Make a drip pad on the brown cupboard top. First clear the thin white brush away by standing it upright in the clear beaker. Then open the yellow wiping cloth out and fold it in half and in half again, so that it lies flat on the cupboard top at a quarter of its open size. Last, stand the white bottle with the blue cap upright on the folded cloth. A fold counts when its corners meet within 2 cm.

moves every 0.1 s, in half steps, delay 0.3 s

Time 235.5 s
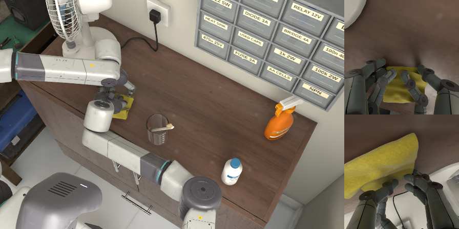C562 R450783423505569572412469535011t500485646i512513646m488514647e519740316 L453784427500600506597501478066t500542645i512459647m488458646e368697386

R497494500498478477500 L495492496494506476500t500499500
R500494500500480479500i500501501 L495494493496512480500e471506488
R500494500500482482500 L498494490496518483500e481502491
R500496500501488487500 L499496492496516489500
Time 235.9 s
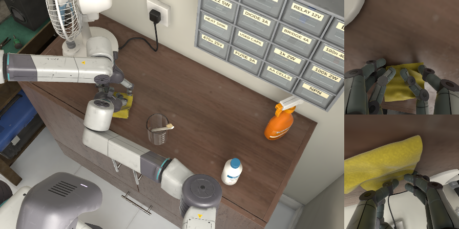C562 R450783423504569572405481524010t500486646i512513646m488514647e519737317 L452782427514599503596487476067t500543646i512459647m488459647e360699384

R500496500500494494500
L500500497m500501500
hold
hold
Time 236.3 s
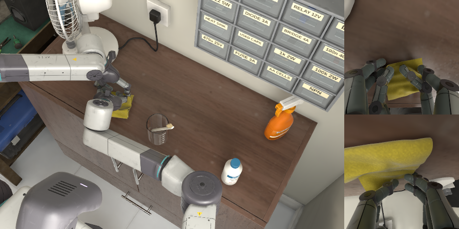C562 R450782424504569572402490515011t500486646i512513647m488514647e519735318 L452782426521598499592480468067t500543646i512459647m488458647e357699382

L502500501502490501500
L502502504502480504500
L500502506502474504500
L500500506500470503500
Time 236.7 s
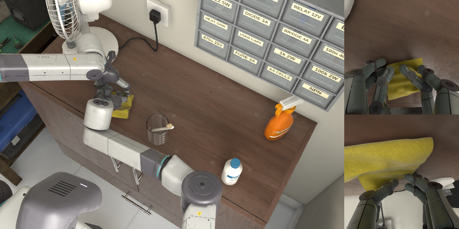C562 R450782424504569572402490515011t500486646i512513647m488514647e519735318 L452782426521598500593480470066t500543646i512459647m488459646e357699382

L499500507500472497500
L498498506500478494500m500500501
L497498500500486494500
hold
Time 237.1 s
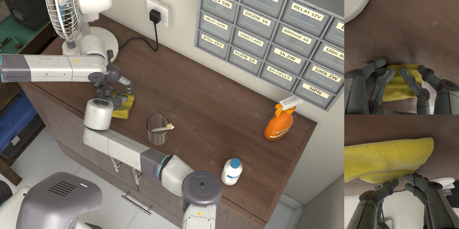C562 R450782424504569572402490515011t500486646i512513647m488514647e519735318 L452782428519598504598482489066t500543646i512459647m488459646e358699382

hold
L501500493501516496500
L501498487500532494500m500499501
L500500484500540494500m500499500
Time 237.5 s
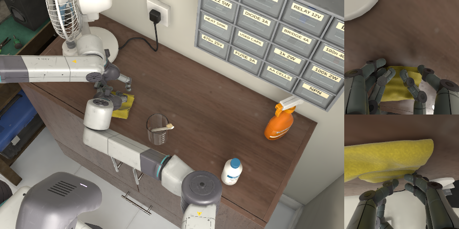C562 R450782424504569572402490515010t500486646i512513647m488514647e519735318 L452782428520598505598480495066t500543646i512459647m488459647e357700382

L502500486500540497500e506496502
L502502486502534504500
Ri500501500 L503504487504526511500
R501498496 L504506490507516517500
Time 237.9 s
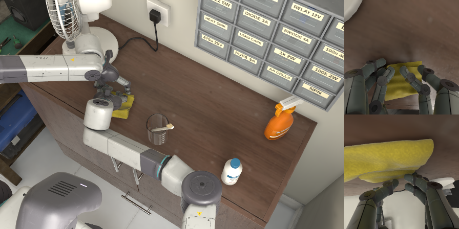C562 R450782424504569572402490515010t500486646i512513647m488514647e519735318 L452781426523597499593477471066t500543646i512459647m488459647e356700381

L504508493510508522500
L505508494512502523500
L504508495509500521500m500498501
L503504497505500512500
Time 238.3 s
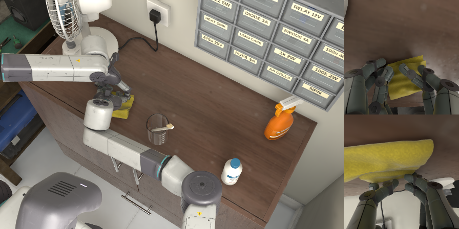C562 R450782424504569572402490515011t500486646i512513647m488514647e519735318 L453783424512599501590489458066t500543646i512459647m488459646e361698384

L500502497
hold
hold
R500498494 Lm500501500
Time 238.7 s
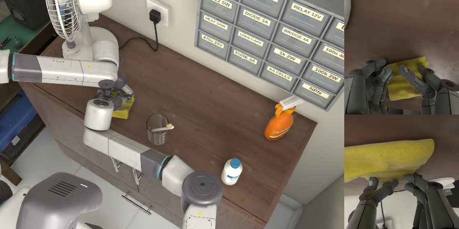C562 R450782424504569572402490515011t500486646i512514647m488513647e519735318 L453783424503600505591500458067t500542646i512459647m488457647e366697385

R499498492
R499498489
R499498489 Lt500500499m500501499
R499498486
R498498487
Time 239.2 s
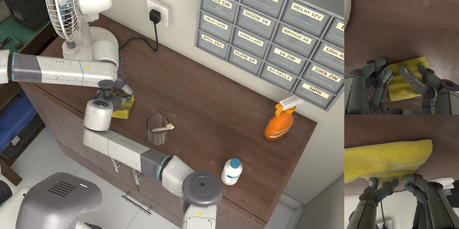C562 R450782423504569572402490515011t500486646i512514647m488513647e520735317 L453783424503600505591499458067t500543646i512459647m488458647e365697385

R499498489i500499500 Lm500501500
Lt500499501
hold
hold
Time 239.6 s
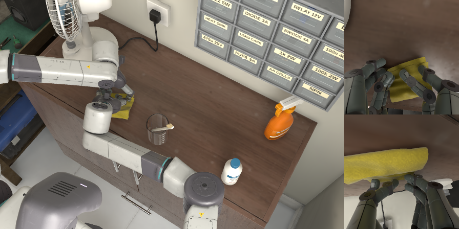C562 R449782421504569572402490515011t500486646i512514647m488513647e521736317 L453784424503600505591499458067t500543645i512459647m488458646e366697385

L498498499497500492500
L496494499493500483500
L493490499490500478500
L494490500490500478500m500500501
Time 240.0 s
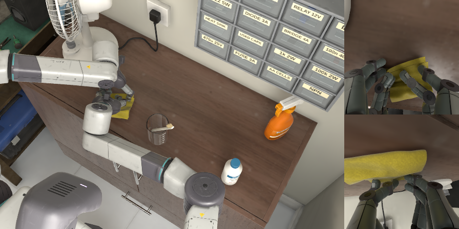C562 R449782420504569572402490515011t500486646i512513647m488513647e521736317 L453784424505600504591497458066t500542645i512459647m488459646e364698385

L496492499492500482500t500501500
L500496497495500488500m500499501
L500498497
hold
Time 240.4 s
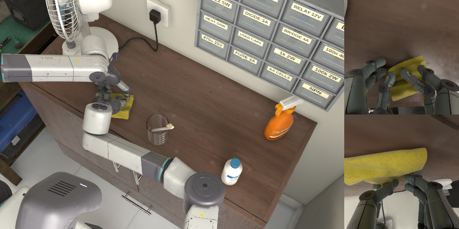C562 R449782420504569572402490515010t500486646i512513647m488513647e521736317 L452782425519598498589482459065t500542646i512459647m488460646e358700382

hold
L500498503498484496500m500499501
L501498508498468496500e500498500
Re497492503 L501500508500464500500
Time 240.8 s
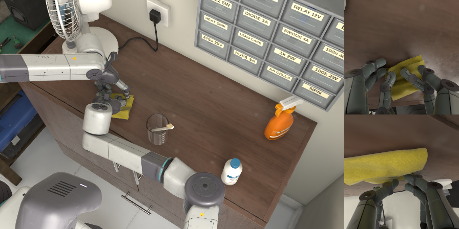C562 R449782420504569572402490515010t500486646i512513647m488513647e521736317 L452782425521598497589479459066t500542646i512459647m488459647e357700382

L503504505503470508500m500498500
L506508502504482520500
L507510498505494528500
L507510495505500528500m500497501
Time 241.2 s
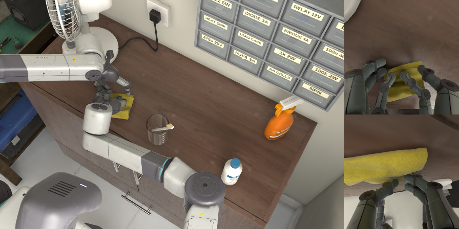C562 R449782420504569572402490515010t500486646i512513647m488513647e521735317 L452782427520598502596481479066t500542646i512459647m488460647e357699382

L504508495506504524500
L501504496504506514500
L500502494500506506500m500497500
L497502495500510500500
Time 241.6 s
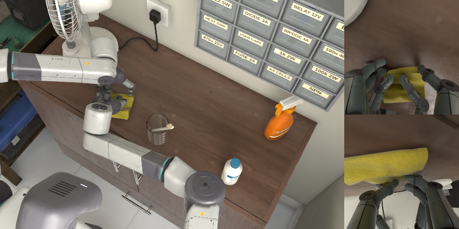C562 R449782420504569572402490515010t500486646i512513647m488513647e521735317 L453784427502600506598500480066t500543646i512459647m488459647e367697386

L498500493500514500500m500500499
L498500490500516500500t500499500m500501500
L499500492500516500500
L499500492500512500500m500501500
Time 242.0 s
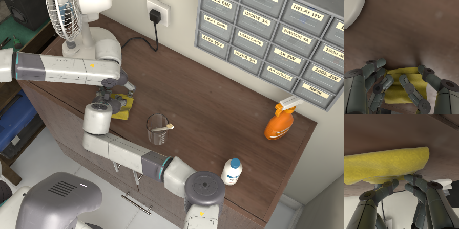C562 R449782420504569572402490515010t500486646i512513647m488513647e521735317 L453784426500600506596501473067t500543645i512459647m488457647e368697386

L500500494500508500500
Ri500501500
L500500497500502500500m500501500
hold
